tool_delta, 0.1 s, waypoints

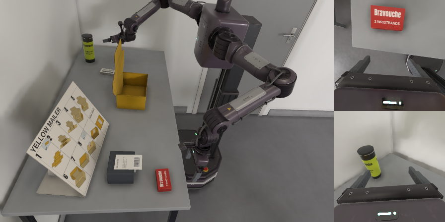R -332 653 1522, -70 41 59, 64 0 76, 110. L 193 784 560, -13 99 -2, -14 0 99, 110. Base. Camera 855, 7 64 76, 99 -11 0

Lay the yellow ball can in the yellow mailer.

R499497503500500500500 L502500501500499498499 B561511500
